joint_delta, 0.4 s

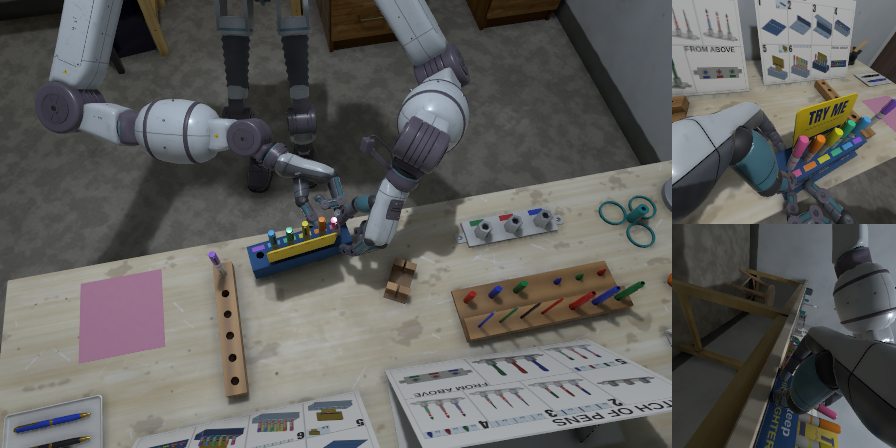R joints 73 27 -76 114 0 -33 -26, 657 195 20, 90 26 -34, -27 96 3, 8, tips 21 38 154, 24 77 155, 8 54 93. L joints 51 36 -8 110 57 -84 45, 711 233 69, -13 -59 -80, -97 -9 23, 24, tips 21 -27 154, 22 -88 155, 9 -54 93. Torso joints 399. Base. Camera 1138 203 987, -44 1 -90, 1 100 1

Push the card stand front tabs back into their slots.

R502499500496502502500499t501500499i499500500m500500500 L494499499503496505498487t500492499i501508499m500500498 B500500500
